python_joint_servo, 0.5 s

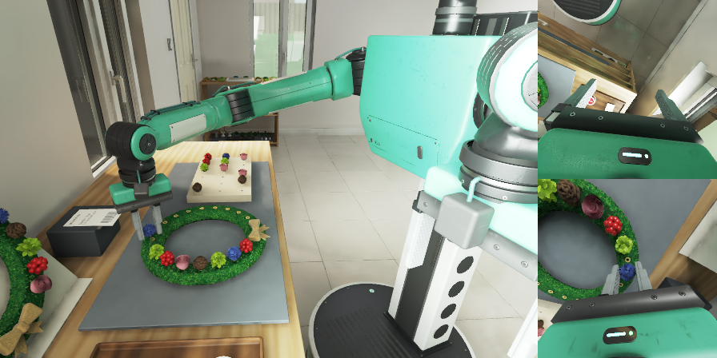R joints 76 14 -77 62 73 -92 121, 725 -74 89, 0 0 -100, 97 26 0, 28. L joints 85 82 -71 127 -82 102 -135, 417 402 252, 0 0 -100, 0 100 0, 110. Torso joints 606. Base. Camera 677 544 485, -32 -84 -43, -94 35 1
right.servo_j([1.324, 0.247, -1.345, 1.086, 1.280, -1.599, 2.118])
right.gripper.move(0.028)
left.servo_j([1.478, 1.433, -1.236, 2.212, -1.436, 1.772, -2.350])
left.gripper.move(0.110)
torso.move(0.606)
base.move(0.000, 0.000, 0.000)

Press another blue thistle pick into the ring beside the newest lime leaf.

right.servo_j([1.317, 0.248, -1.346, 1.082, 1.276, -1.593, 2.115])
right.gripper.move(0.000)
